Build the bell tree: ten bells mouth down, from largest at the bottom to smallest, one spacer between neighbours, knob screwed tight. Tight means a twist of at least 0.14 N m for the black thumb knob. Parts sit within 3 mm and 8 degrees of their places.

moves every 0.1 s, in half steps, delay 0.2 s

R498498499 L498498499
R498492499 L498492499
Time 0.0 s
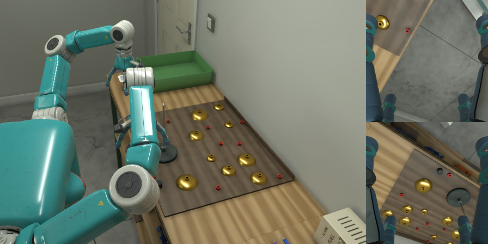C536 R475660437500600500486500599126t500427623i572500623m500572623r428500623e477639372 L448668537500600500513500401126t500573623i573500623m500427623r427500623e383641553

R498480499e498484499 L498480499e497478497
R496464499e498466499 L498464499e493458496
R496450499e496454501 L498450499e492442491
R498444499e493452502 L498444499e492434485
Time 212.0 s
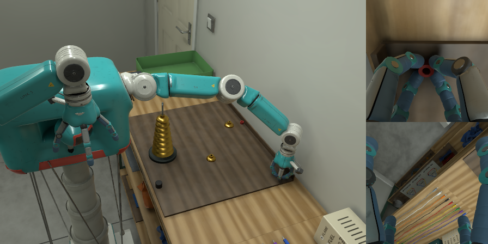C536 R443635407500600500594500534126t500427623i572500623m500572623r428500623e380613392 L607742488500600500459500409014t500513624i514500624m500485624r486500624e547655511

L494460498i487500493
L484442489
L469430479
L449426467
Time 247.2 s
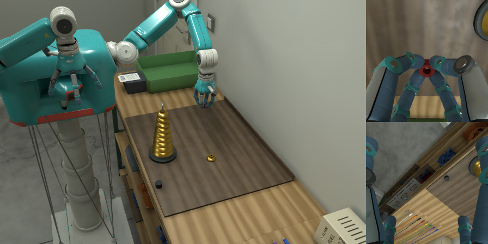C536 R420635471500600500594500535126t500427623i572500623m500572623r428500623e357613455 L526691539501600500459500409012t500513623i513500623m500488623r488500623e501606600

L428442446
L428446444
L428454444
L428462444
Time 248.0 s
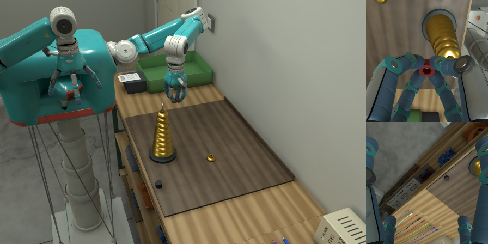C536 R420635471500600500594500535126t500427623i572500623m500572623r428500623e357613455 L496671516500600500458500409012t500513623i513500623m500488623r488500623e517622585

L480496488
hold
hold
hold
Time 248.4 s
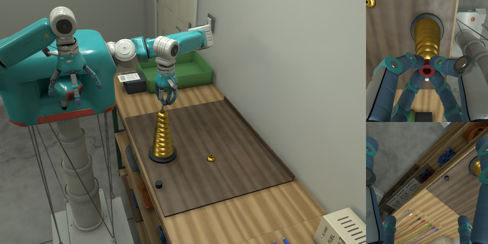C536 R420635471500600500594500535126t500427623i572500623m500572623r428500623e357614455 L489669510500600500459500409012t500513623i513500623m500488623r488500623e522631572

hold
hold
hold
L501498502
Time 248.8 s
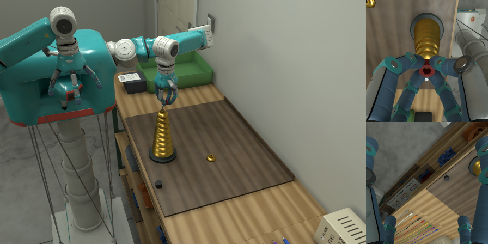C536 R420635471500600500594500535126t500427623i572500623m500572623r428500623e357614455 L489670510500600500459500409012t500513623i513500623m500488623r488500623e522631573

hold
hold
hold
B496500500
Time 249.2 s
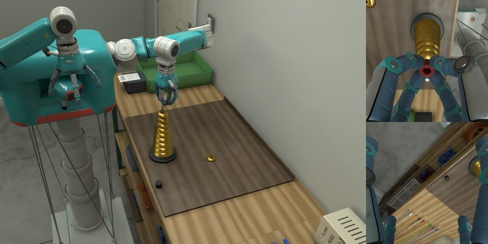C536 R420635471500600500594500535126t500427623i572500623m500572623r428500623e357614455 L489670510500600500458500409012t500513623i513500623m500488623r488500623e522631573

B485500500
B474500500
B471500500
B480500501
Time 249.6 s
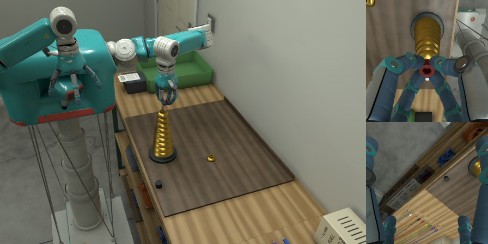C536 R419636472500600501594500535126t500427623i572500623m500572623r428500623e356614458 L489670511500600501458500409012t500513623i513500623m500488623r488500623e521631576

hold
L504502485
Li486501492m501514493r512501494
hold
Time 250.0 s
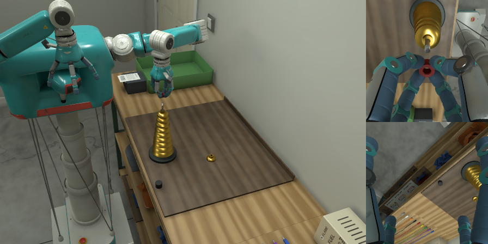C536 R415635483500600500594500535126t500427623i572500623m500572623r428500623e353613466 L485669521500600499458500409012t500513623i513500623m500488623r488500623e518631583

hold
hold
hold
hold
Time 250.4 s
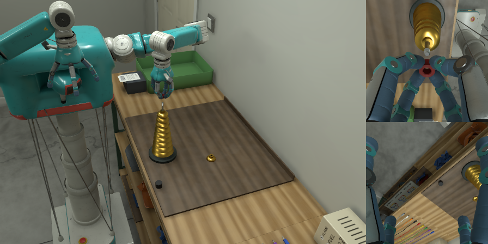C536 R415635482500600500594500535126t500427623i572500623m500572623r428500623e353613466 L485669521500600500458500409012t500513623i513500623m500488623r488500623e518631583

hold
hold
L499506502 B500500500
L500514500
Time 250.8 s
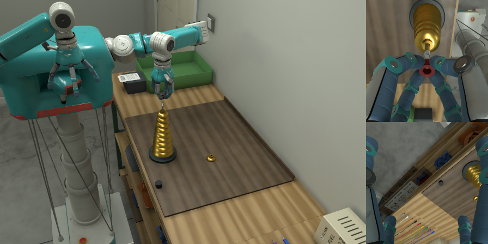C536 R416635481500600500594500535126t500427623i572500623m500572623r428500623e353614466 L485670521500600500458500409012t500513623i513500623m500488623r488500623e518631583

R499498502 L498512501
L498508501i486501493m501514493r512501494
Li486501493m501514493r512501494
Li486501493m501514493r512501494
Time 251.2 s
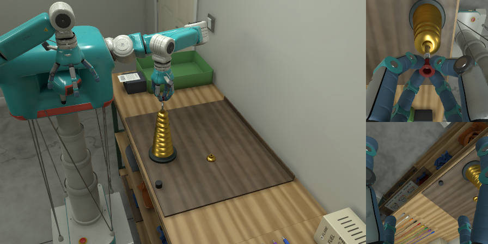C536 R416635481500600500594500535126t500427623i572500623m500572623r428500623e353614466 L485672520500600500458500409012t500513623i513500623m500488623r488500623e518631584

Li486501493m501514493r512501494
Li486501493m501514493r512501494
Li486501493m501514493r512501494
Li486501493m501514493r512501494
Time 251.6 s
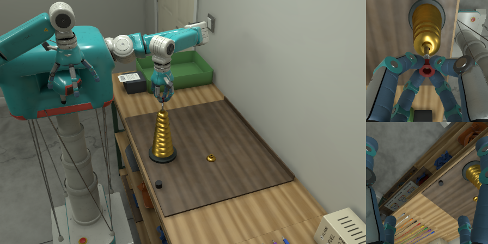C536 R416636481500600500594500535126t500427623i572500623m500572623r428500623e353614466 L485673520500600500458500409012t500513623i513500623m500488624r488500623e518632584

L499500502i486501493m501514493r512501494
L498504501i486501492m501514493r512502494
L498506501i486502492r512502493
L499506502i486502492r512502493
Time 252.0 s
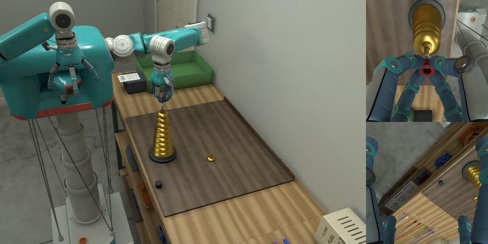C536 R416636481500600500594500535126t500427623i572500623m500572623r428500623e353614466 L485673520500600500458500409012t500513623i513500623m500488624r488500623e518632584

L499506502i486502493m501514493r512502494
L499506502i486502492r512502494
L499506502i486502492r512502494
Li486502492r512502494
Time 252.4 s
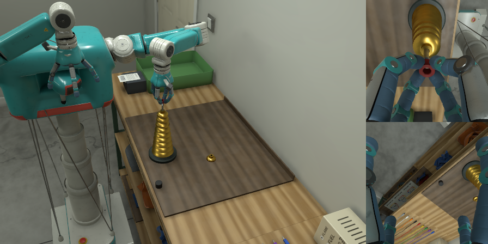C536 R416636481500600500594500535126t500427623i572500623m500572623r428500623e353614466 L485675520500600500458500409012t500513623i513500623m500488624r488500623e518632584

Li486502492r512502494
Li486502493m501514493r512502494
Li486502492r512502494
L498506501i486502492m501514492r512502494
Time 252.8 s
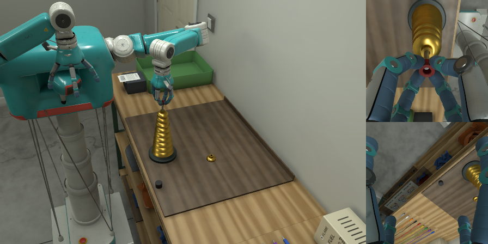C536 R416636481500600500594500535126t500427623i572500623m500572623r428500623e353614466 L485677520500600500458500409012t500513623i513500623m500488624r488500623e518632584

L499524504i486502492m501514492r512502494
L499534504i486502492r512502494
L499530504i486502493m501514493r512502494
L499518504i486502493m501513493r512502494
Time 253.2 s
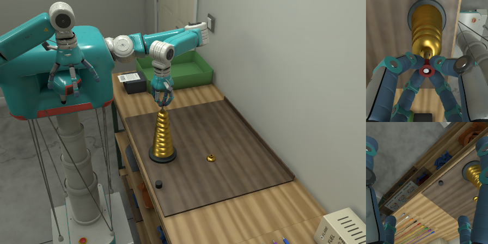C536 R416636481500600500594500535126t500427623i572500623m500572623r428500623e353614466 L485679520500600500458500409012t500513623i513500623m500488623r488500623e518633584

Li486502493m501513493r511502494
Li486502492m501513493r511502494
Li486502492m501513493r511502494
Li486502492m501513493r511502494
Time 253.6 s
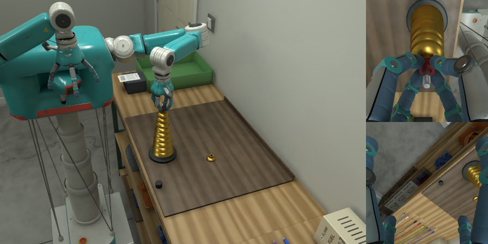C536 R416636481500600500594500535126t500427623i572500623m500572623r428500623e353614466 L485684521500600500458500409012t500513623i513500623m500488623r488500623e519634585

Lt500495498i493501497m500507497r506501498
Lt500501500i500500501m500501500r501500500
Lt500501500i501500500m500499500r499500500
Lt500502500i502500500m500497500r497500500
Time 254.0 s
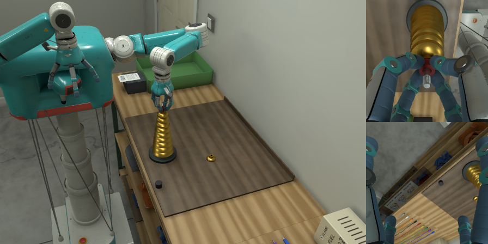C536 R416636481500600500594500535126t500427623i572500623m500572623r428500623e353614466 L485684521500600500458500409012t500514623i513500623m500488623r488500623e519634585

Lt500503499i503500499m500496499r496500499
Lt500508499i508500499m500490499r492500499
Lt500509500i509500500m500490500r491500500
Lt500506500i507500500
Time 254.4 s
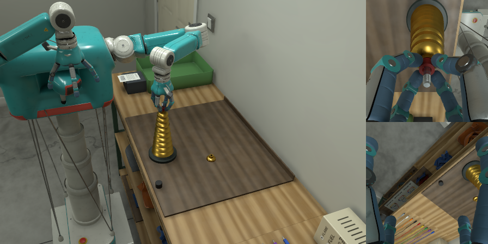C536 R416636481500600500594500535126t500427623i572500623m500572623r428500623e353614466 L485684521500600500458500409018t500517623i516500624m500486623r485500623e519634585

Li503500500r495500501
hold
L500490500
L500476500
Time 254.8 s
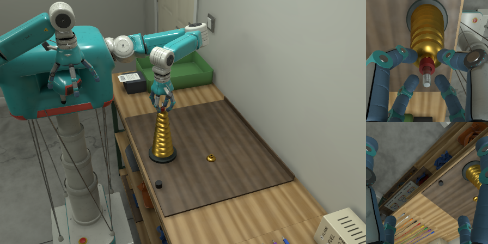C536 R416636481500600500594500535126t500427623i572500623m500572623r428500623e353614466 L485684521500600500458500409035t500525623i524500623m500476623r477500623e519634585

L502456501
L510438501
L534446499
L566470494
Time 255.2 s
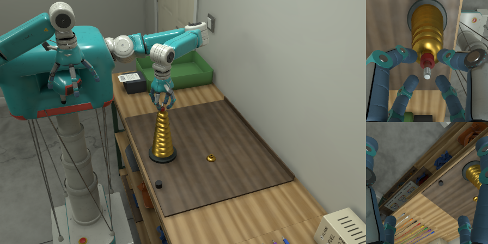C536 R416636481500600500594500535126t500427623i572500623m500572623r428500623e353614466 L485679521500600500458500409036t500525623i524500623m500476623r476500623e518633585

L586504491
L586540491
L577564493
L566574494
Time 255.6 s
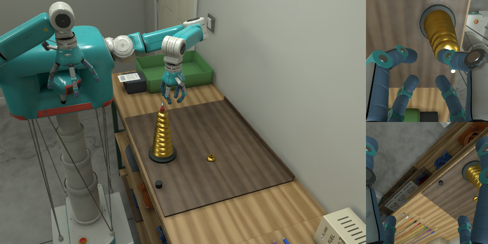C536 R416635482500600500594500535126t500427623i572500623m500572623r428500623e353614466 L498673519500600500459500409036t500525623i524500623m500476623r476500623e517629589

L562576495
L559578496
L559578496
L560580494
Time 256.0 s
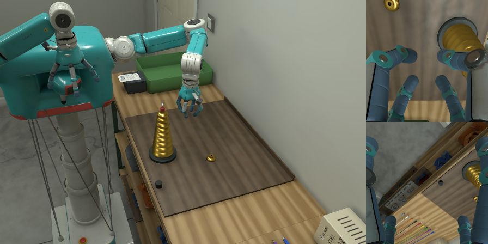C536 R416635481500600500594500535126t500427623i572500623m500572623r428500623e353614466 L513689518500600500458500409036t500525623i524500623m500476623r476500623e517633590

L558580494
L554580492
L548580493
L543578496
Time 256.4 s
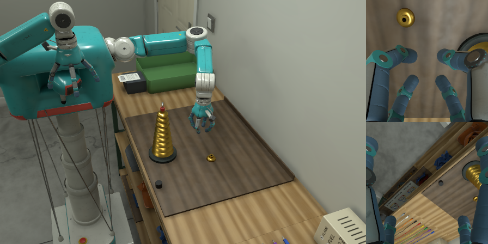C536 R416635481500600500594500535126t500427623i572500623m500572623r428500623e353614466 L526707516500600500458500409036t500525623i524500623m500476623r476500623e519642587

L534570497
L525560501
L514546502
L506534502
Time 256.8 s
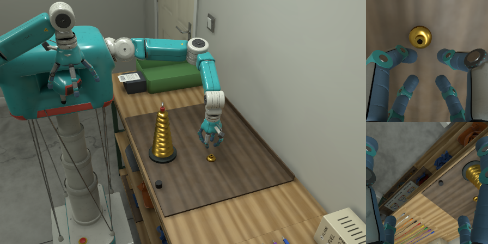C536 R416636481500600500594500535126t500427623i572500623m500572623r428500623e353614466 L536725515500600500458500409036t500525623i524500623m500476623r476500623e520653583

L502520501
hold
hold
hold
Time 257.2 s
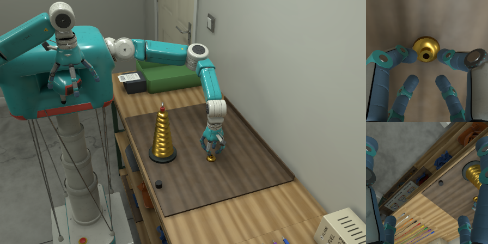C536 R416635481500600500594500535126t500427623i572500623m500572623r428500623e353614466 L538734515500600500458500409036t500525623i524500623m500476623r476500623e520658582

hold
hold
hold
L498494501
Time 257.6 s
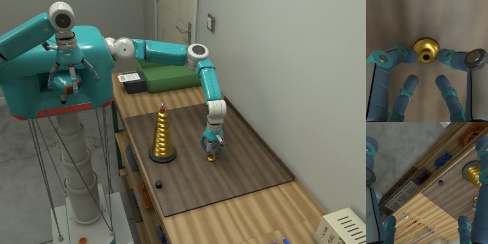C536 R416635481500600500594500535126t500427623i572500623m500572623r428500623e353614466 L538734515500600500458500409036t500525623i524500623m500476623r476500623e520658582

hold
hold
hold
L502516501
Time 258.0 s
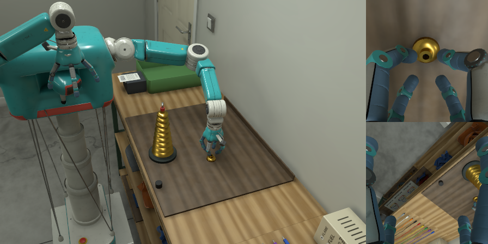C536 R416636481500600500594500535126t500427623i572500623m500572623r428500623e353614466 L538733515500600500458500409036t500525623i524500623m500476623r476500623e520658582

L504532499
L502530499
L500516500
L499504502500498500500
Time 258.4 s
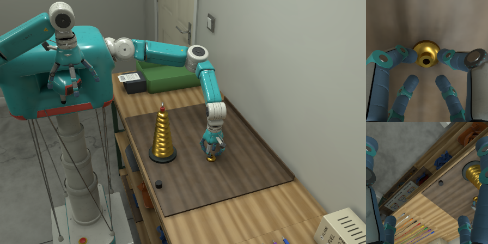C536 R416635481500600500594500535126t500427623i572500623m500572623r428500623e353614466 L538737515500600500458500409036t500525623i524500623m500476623r476500623e519660581

hold
hold
hold
L500498500t500496500i495500500m500506500r505500500
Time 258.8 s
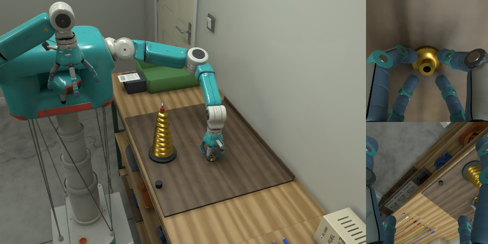C536 R416635481500600500594500535126t500427623i572500623m500572623r428500623e353614466 L538740514500600500459500409036t500525623i524500623m500476623r476500623e519662580

hold
L498498501t500496501m500506500r505500500
L498498501t500496501i495500500m500506500r505500500
L499498502t500495500i495500500m500506500r505500500
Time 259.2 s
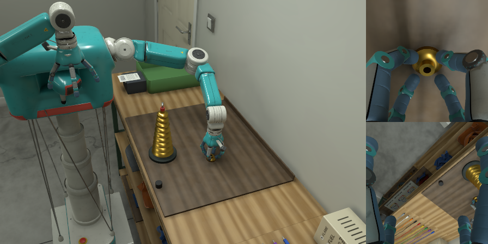C536 R416636481500600500594500535126t500427623i572500623m500572623r428500623e353614466 L538740514500600500459500409029t500522623i521500623m500479624r478500623e519662580

Lt500494500i495500500m500506500r506500500
L499498502t500494500i495500500m500507500r506500500
L499500502t500495500i495500500m500507499r506500500
Lt500499499i495500500m500508499r506500499
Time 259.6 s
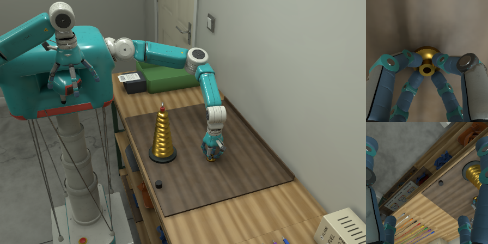C536 R416635481500600500594500535126t500427623i572500623m500572623r428500623e353614466 L538740514500600500459500409017t500516623i516500623m500485624r484500623e519662580

Li500500499m500509498r501500499
L500498500i500500499m500510498
L498494499t500496498i495500498m500506497r505500498
L498480499t500491497i490500496m500510495r510500496
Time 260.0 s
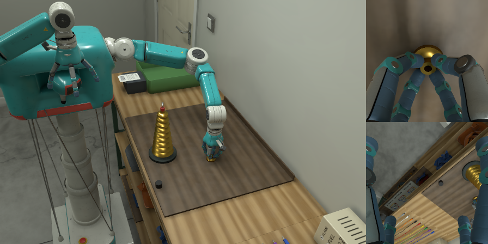C536 R416635482500600500594500535126t500427623i572500623m500572623r428500623e353614466 L538740515500600500459500409015t500516624i514500624m500488625r487500624e519662580

L498462501t500488495i485500493m500513492r515500493
L491438502t500488494i484500492m500515491r516500492
L479422500
L466412503i485501492
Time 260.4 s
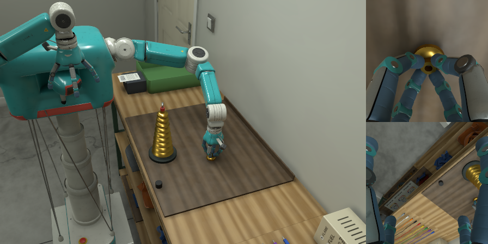C536 R416636481500600500594500535126t500427623i572500623m500572623r428500623e353614466 L538736514500600500459500409012t500515624i513500623m500490625r488500624e520660581

L455406506i485501492
L450402509
L450404509
L452404509
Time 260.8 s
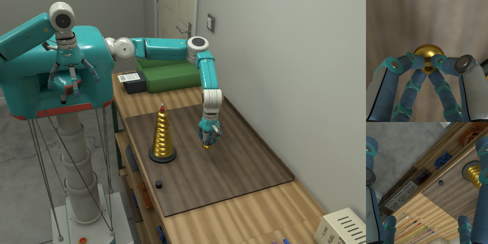C536 R416636481500600500594500535126t500427623i572500623m500572623r428500623e353614466 L531719515500600500459500409011t500515624i513500623m500490624r488500624e520649585

L452402509i485501493r515501492
L450402509i485501493r515501492
L448404506i485502493r515502492
L446404506i485502492r515502492
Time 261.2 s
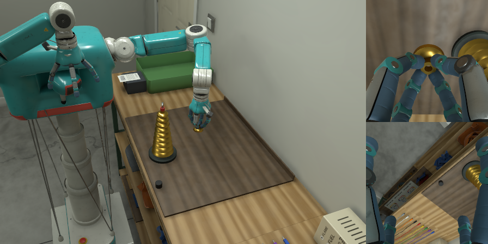C536 R416636481500600500594500535126t500427623i572500623m500572623r428500623e353614466 L521698516500600500459500409011t500515624i513500623m500490624r488500624e518637589

L446406508i485502492r515502492
L441412508i485502492r515502492
L435422509i485502492r515502492
L425448508i485502492r515502492e502494478
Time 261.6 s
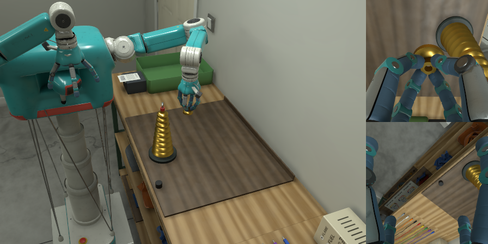C536 R416636481500600500594500535126t500427623i572500623m500572623r428500623e353614466 L509678518500600500459500409011t500515624i513500624m500490624r488500624e517631590

L419474508i485502492r515502492
L429502507i485502492r515502492
L446522506i485503492r515502492
L467528505i485503492r515503492
